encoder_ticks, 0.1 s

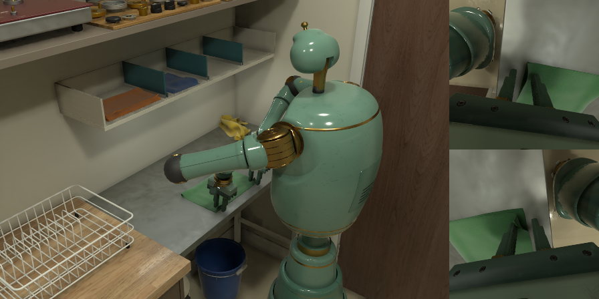R joints 86 29 -123 114 77 -72 28, 358 -125 880, 12 0 -99, -99 0 -12, 28. L joints 75 32 -111 114 78 -83 27, 357 115 881, 13 0 -99, 99 0 13, 28. Torso joints 417. Base. Camera -546 1239 1919, 54 -69 -48, -79 -61 -1
3022,2375,643,3348,2926,1234,2370,28,2905,2408,789,3344,2936,1100,2351,28,417,0,0,2048

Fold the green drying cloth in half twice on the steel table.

3023,2373,644,3347,2965,1240,2348,33,2907,2407,791,3338,2981,1104,2330,33,417,0,0,2048
